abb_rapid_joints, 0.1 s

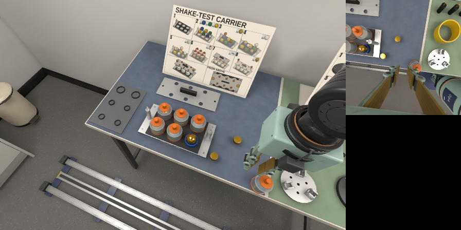R joints 27 20 125 1 35 62, 544 -262 135, 2 0 -100, -100 0 -2, 30. Torso joints 59. Base. Camera 713 -27 680, 20 -47 -86, -92 -39 0
MoveAbsJ [27.3,19.6,124.6,0.8,34.8,61.8], vmax, fine, tool0;
g_MoveTo 29.8;
Set_torso [59.0];
Set_base [0.0,0.0,0.0];

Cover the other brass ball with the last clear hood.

MoveAbsJ [28.9,17.7,128.9,0.0,33.6,60.8], vmax, fine, tool0;
